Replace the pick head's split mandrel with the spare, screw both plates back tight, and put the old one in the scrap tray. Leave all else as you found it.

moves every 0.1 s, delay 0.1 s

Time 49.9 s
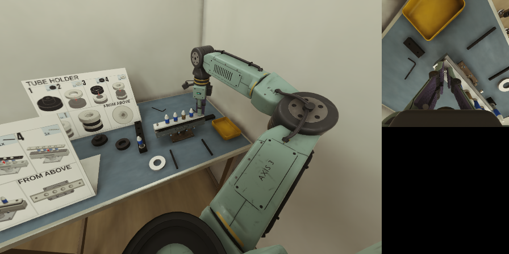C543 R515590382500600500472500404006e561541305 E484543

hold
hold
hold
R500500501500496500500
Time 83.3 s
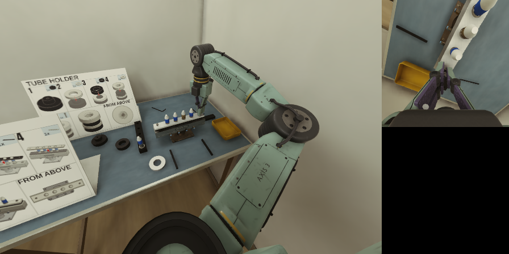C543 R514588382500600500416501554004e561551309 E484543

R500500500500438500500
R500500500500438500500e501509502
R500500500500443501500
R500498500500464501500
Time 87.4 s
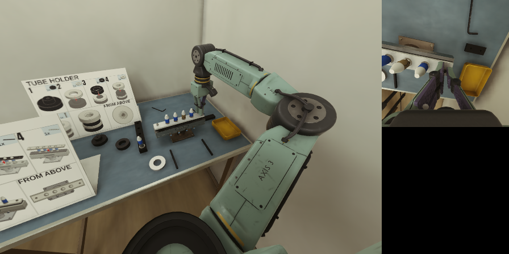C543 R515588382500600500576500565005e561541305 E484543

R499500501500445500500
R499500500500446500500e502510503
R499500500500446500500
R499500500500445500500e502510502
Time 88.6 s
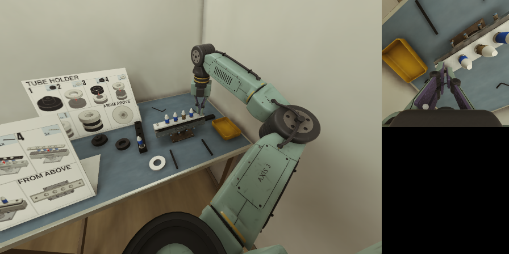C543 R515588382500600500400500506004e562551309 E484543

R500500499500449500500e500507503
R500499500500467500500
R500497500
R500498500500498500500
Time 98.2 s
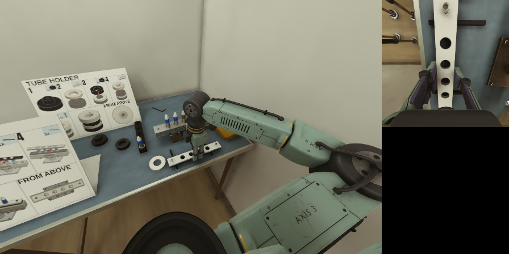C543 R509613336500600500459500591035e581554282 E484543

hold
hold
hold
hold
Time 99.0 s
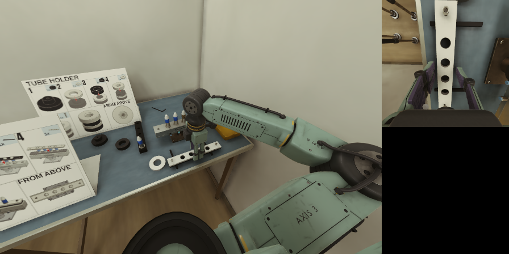C543 R509609337500600500458500591048e580553282 E484543

R496464513508477501500e499496500
R493465520512464501500e500505504
R491468525516455500500e501513506
R491468528518451499500e501515507
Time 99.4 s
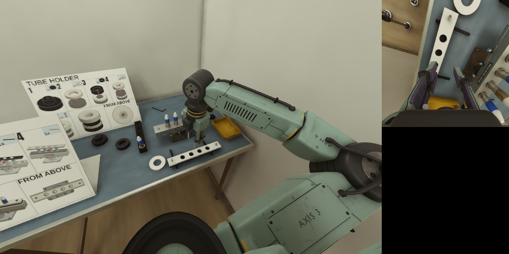C543 R507594343496599512427488567033e580552282 E484543

R490468529520449496500e501518509
R490468529522450493500e499516510
R490472528522454490500e498512510
R490477529521459490500e497512511
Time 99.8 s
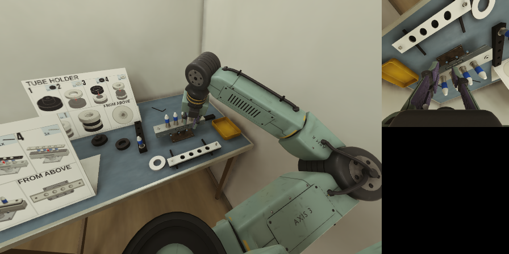C543 R502581355485593534401485498028e580558286 E484543

R489493529515471492500e496512513
R489509528510483495500e495514514
R490519524505492498500e495512512
R491523519
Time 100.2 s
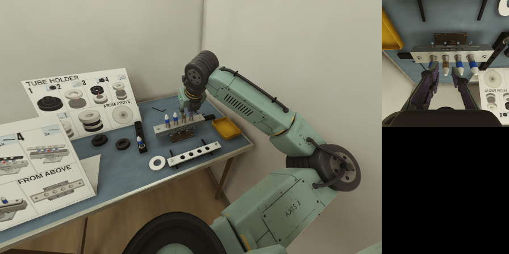C543 R498579366480587545408499460029e578563291 E484543

R493522514
R495520511
R497513507
R498509504
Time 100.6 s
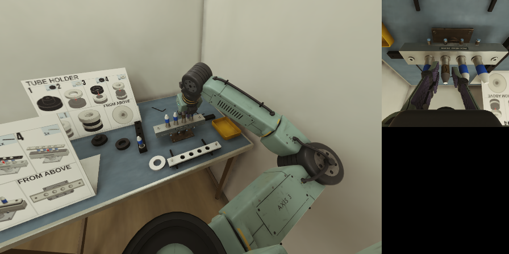C543 R495588372479587545409499459029e576568295 E484543

hold
hold
hold
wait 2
R500500500500500499471
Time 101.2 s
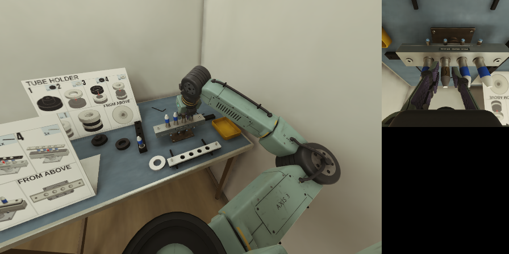C543 R495589373479587545409499459028e576569296 E484543

hold
R500500500500500500500
hold
hold
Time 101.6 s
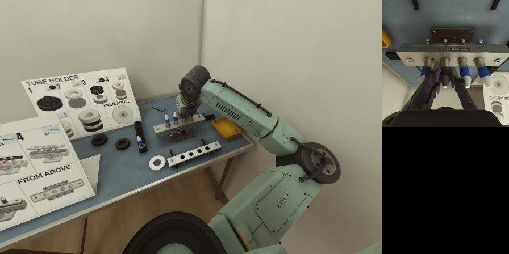C543 R495589373480587545409500459019e576569296 E484543

hold
hold
hold
hold
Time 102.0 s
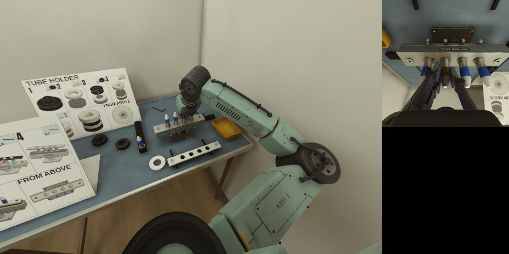C543 R495589373480587545409500459018e576569296 E484543

hold
R500497500
R500494500
R500488500
R501484498500501500500
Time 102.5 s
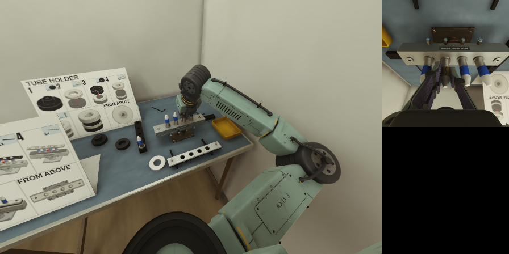C543 R495588373480587545409500459018e576568296 E484543

R505482490499504502500
R510483482498509504500e508490485
R518488479496519509500e513496477
R526493481494529515500e514502473
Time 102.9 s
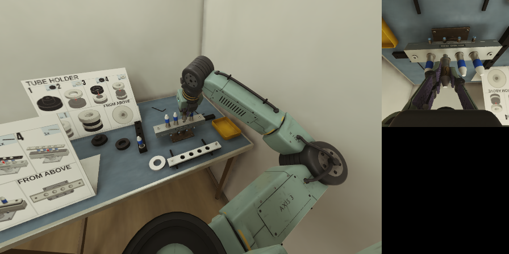C543 R497581369480587546406497465018e577565293 E484543

R532498491492539520500e513506474
R534500501491546523500e510503478
R533501507490549524500e508504483
R534502509491550525500e507503483
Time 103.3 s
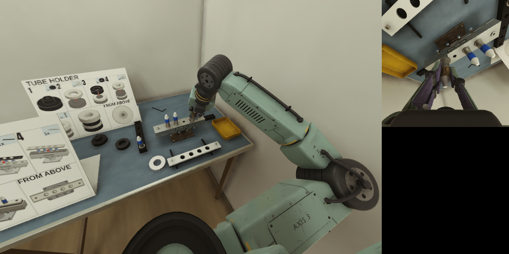C543 R509580365481586547406470518018e582566283 E484543

R534503508492549525500e506505484
R534504508492550525500e506504484
R532508508492550526500e505506486
R531512508492550526500e505511487
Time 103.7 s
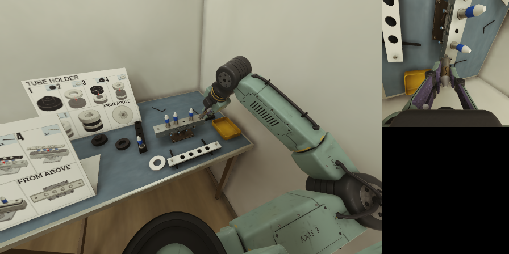C543 R523581368484586548458450575018e585568276 E484543

R530516507493550526500e504512488
R530517507493550526500e504513488
R530517506494549526500e503513489
R529518506494549526500e503513489
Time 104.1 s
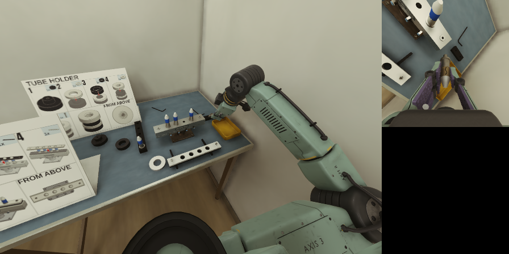C543 R536587372487586550538458583018e587573271 E484543

R529517507495548526500e502513490
R527515506495545525500e501514493
R520511504497533518500e501509494
R512508503498521511500
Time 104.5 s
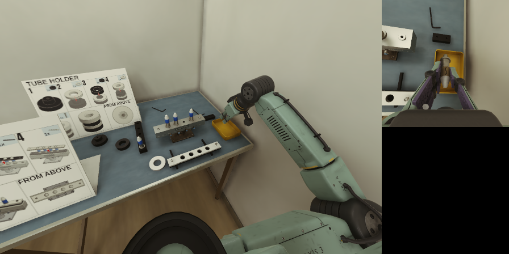C543 R548595374489585551592489538018e588579267 E484543

R506503502499511505500
hold
R500500499
hold
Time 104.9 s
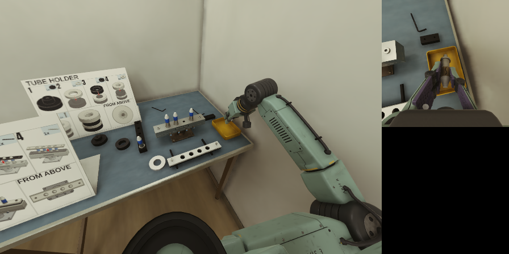C543 R552596375490585551598500519018e588580267 E484543

hold
hold
R500503500
R500508500500500501500
R499515500
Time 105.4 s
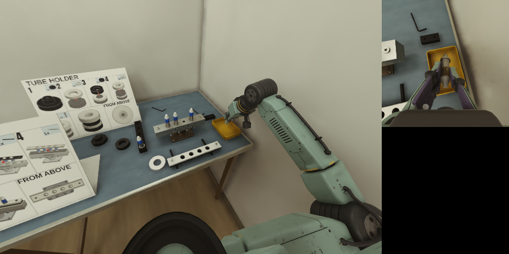C543 R552596375490585551598499520018e588580266 E484543

R499520500
R500521500
R500520500
R500515500
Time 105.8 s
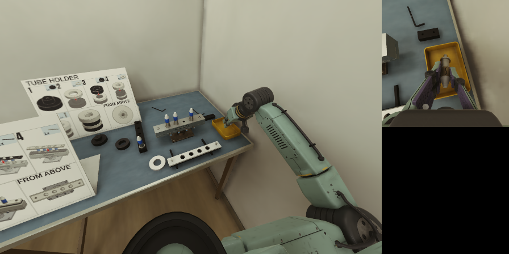C543 R551604375489585551598500520018e588586265 E484543

R500511500e500503497
R500507500
R500503500
hold
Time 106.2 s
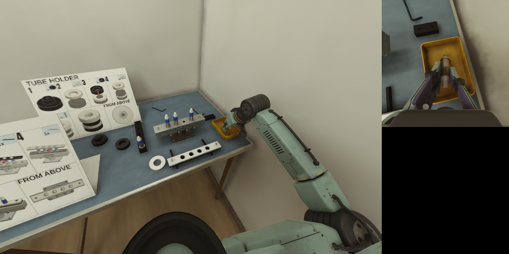C543 R551609375490585551598500520018e587588264 E484543

R500500499
hold
R500500500
hold
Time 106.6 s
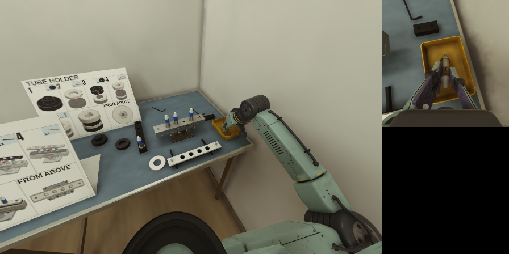C543 R551610375490585551598500520018e587588264 E484543

hold
R500500500500500500520
hold
hold
hold
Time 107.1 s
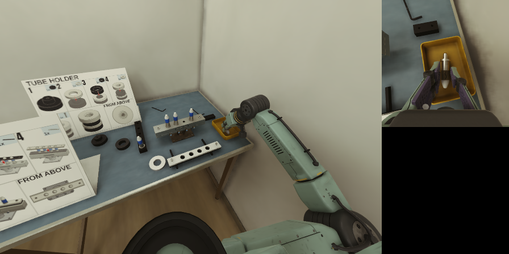C543 R551610375490585551598500520026e587588264 E484543

hold
hold
hold
hold
R500492500500499499500
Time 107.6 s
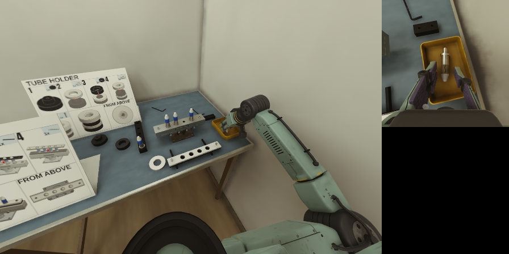C543 R551610375490585551598500520038e587588264 E484543

R499482499500496498500
R495469497501491495500
R487461494502484491497e501476506
R473464487503473485500e501474504
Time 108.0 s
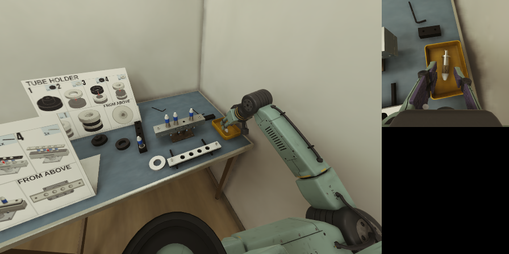C543 R551603374489585551597497526038e588585265 E484543

R460473480504464480500e500478503
R451480476505458477500e499483504
R447484474505455476500e498483508
R445485473505453475500e497483512
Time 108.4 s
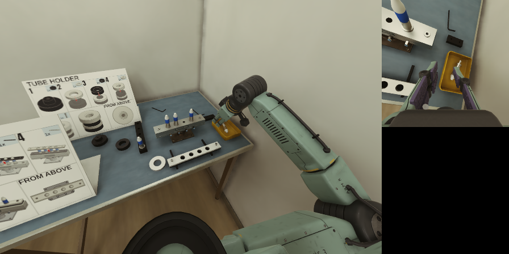C543 R536591367488585551570471565035e588575267 E484543

R445485473506453475500e495481516
R444487474506453475500e494482521
R443489475506452476500e490481527
R441494479507452476500e487482532
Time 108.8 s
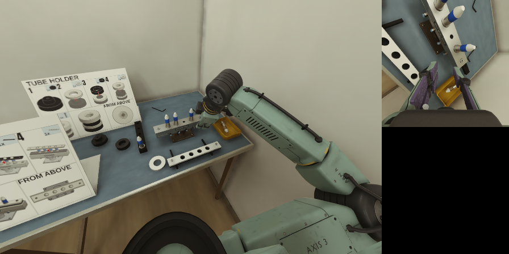C543 R513584356486586549501450587035e586567273 E484543

R441498483507453476500e482480538
R440502486507454476500e477481544
R438504487508453476500e473481546
R439506488508453477500e468481545
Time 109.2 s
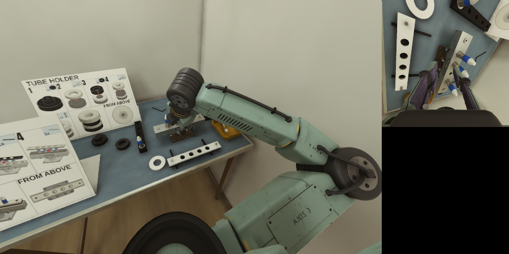C543 R488583348484586548430456556035e578558289 E484543

R437506488508452477500e463480546
R439506488509454478500e458481543
R446505489508458480500e458483537
R460503491506468485500e467488526
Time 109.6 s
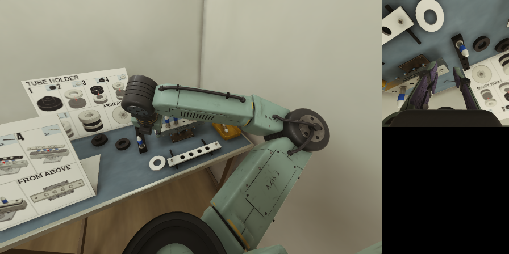C543 R462585343481587546402483493035e562549308 E484543

R474502495504480491500
R488501498502491497500
hold
R500500500500499500500
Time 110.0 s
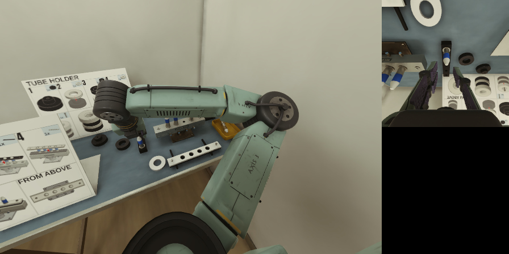C543 R450587340480587546408500460035e552546316 E484543

R500500500
hold
R500500500
hold
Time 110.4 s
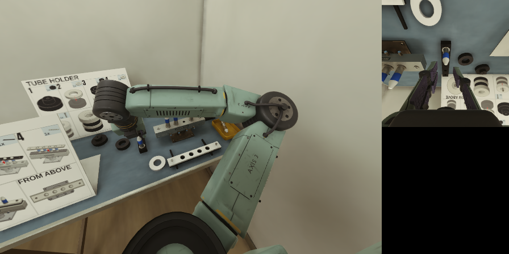C543 R450586340480587546409500459035e552546316 E484543

hold
R499504502
R498509504
R496516507
R495523509
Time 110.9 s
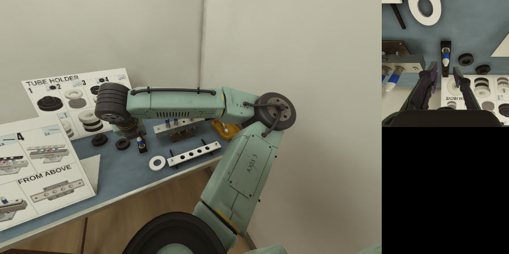C543 R449589341480587546409500459035e551547317 E484543

R495525509e497509506
R496524507e499507504
R498521504
R498518502
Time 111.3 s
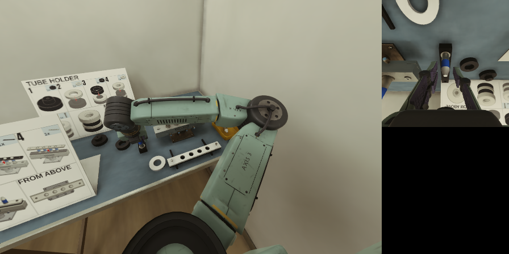C543 R447599344480587545409500459035e550550319 E484543

R499512501
R500507501
R501503501
hold
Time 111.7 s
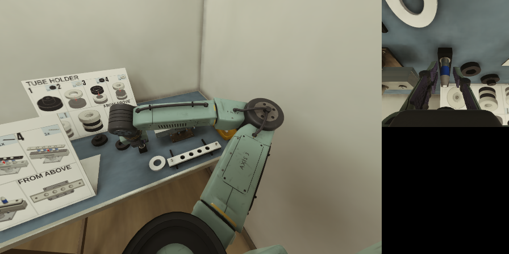C543 R447604345480587545409500459035e550553320 E484543

R500500500
hold
hold
R500500500500500500465
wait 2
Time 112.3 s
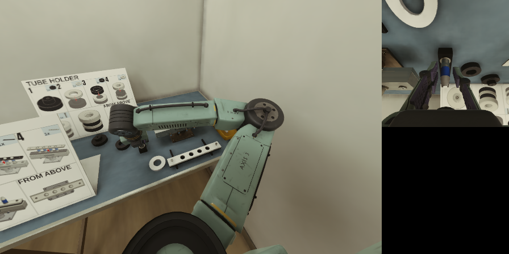C543 R447604345480587546409500459032e550553320 E484543

hold
hold
hold
hold
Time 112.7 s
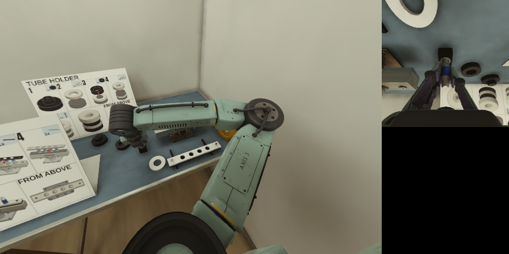C543 R447604345480587546409500459018e550553320 E484543

hold
hold
hold
R500497500
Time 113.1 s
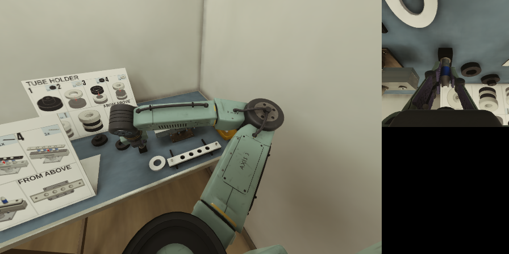C543 R447604345480587546409500459018e550553320 E484543

R500494500
R500487500
R500481499
R502473495
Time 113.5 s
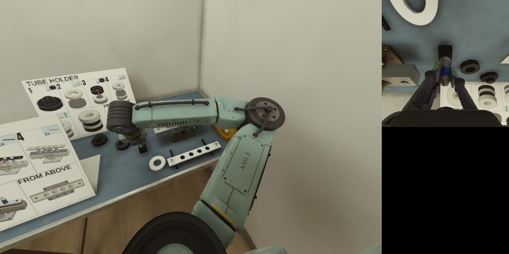C543 R447600345480587545409500459018e550552320 E484543

R505466491e504484491
R511461489e509484487
R518460490e514488484
R530470500e525501480
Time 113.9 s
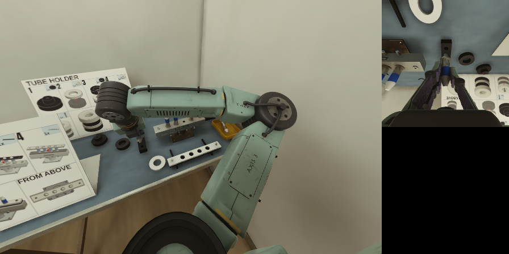C543 R450586341480587546409500459018e551546316 E484543

R541483511e533513476
R549493520e536523473
R552497524e535526471
R555499525500501500500e533528469
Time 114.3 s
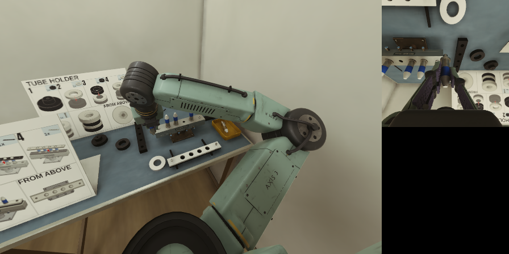C543 R468579346479587545409500459018e564551307 E484543

R554499525e528525470
R553499525e523522472
R548499525e517517477
R537501526
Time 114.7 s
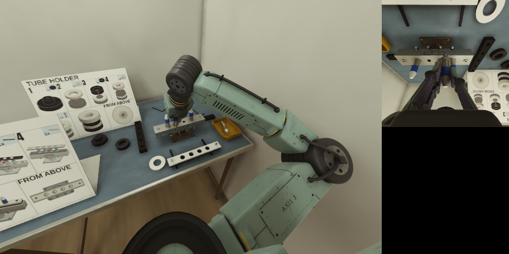C543 R490578357479587545409499460018e576562294 E484543

R521502527
R504504528
R493504526
R491503520
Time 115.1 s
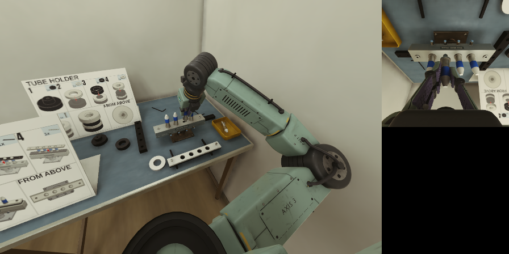C543 R497580368479587545408499460018e577566293 E484543

R494502512
R497501505
hold
hold
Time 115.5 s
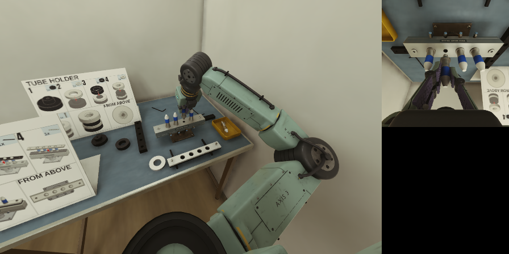C543 R495581373480587546408500460018e574566298 E484543

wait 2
R500501500
R500503500e501498498
R499506500
R499508500
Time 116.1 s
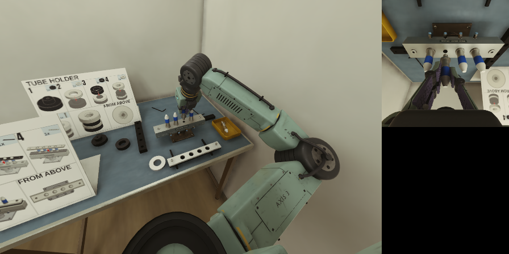C543 R495582373480587546408500460018e575566297 E484543

R500510500
R501510500
R500510500
R500509500
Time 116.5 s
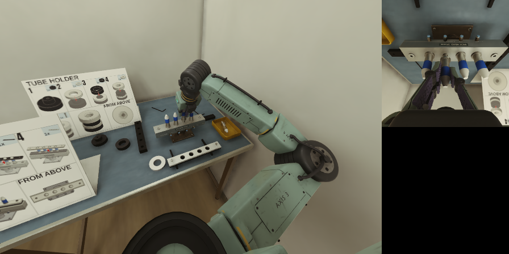C543 R495586373480587546408500460018e575568297 E484543

R500507500
R500505500
hold
hold
